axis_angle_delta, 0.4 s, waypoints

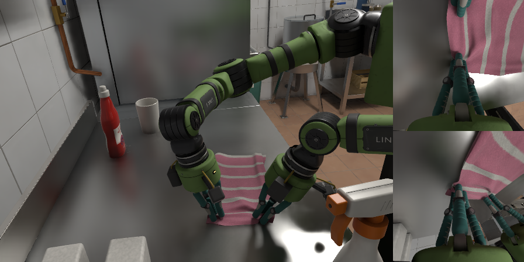R 511 -307 16, -13 22 -97, -99 -6 12, 9. L 457 -221 16, 17 -38 -91, -47 -84 27, 9. Camera 888 3 476, -65 -60 -46, -65 76 -7

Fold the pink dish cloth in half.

right position: -0.5 -0.9 -0.8; rotation: -0.15 0.99 -0.05 0.4; gripper: 0.4
left position: -0.8 -0.2 -0.7; rotation: 0.60 0.79 -0.13 0.5; gripper: 0.6
